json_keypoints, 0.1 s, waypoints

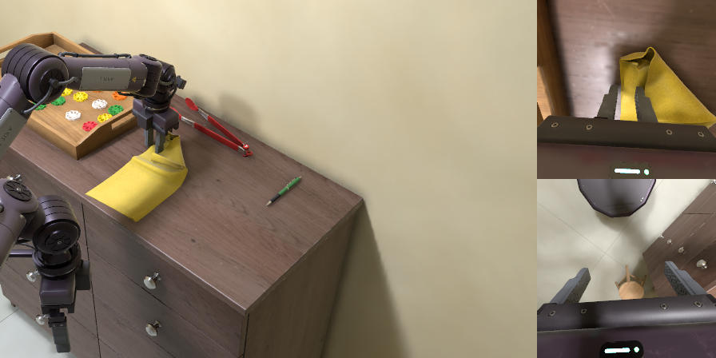R 305 44 156, 0 0 -100, 0 100 0, 110. L 445 664 16, -5 4 -100, 70 -71 -7, 25. Camera 460 -672 1079, 16 74 -65, 99 -13 9
{"right": {"points": [304.9, 44.2, 276.2, 304.7, -21.1, 156.4, 304.6, 108.9, 156.0]}, "left": {"points": [451.0, 658.5, 135.8, 460.6, 647.8, 14.6, 429.2, 679.9, 17.6]}}

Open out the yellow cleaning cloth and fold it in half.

{"right": {"points": [304.2, 43.8, 276.3, 304.1, -21.4, 156.4, 304.0, 108.6, 156.2]}, "left": {"points": [451.8, 658.1, 132.6, 452.4, 656.8, 12.2, 438.5, 671.1, 13.6]}}
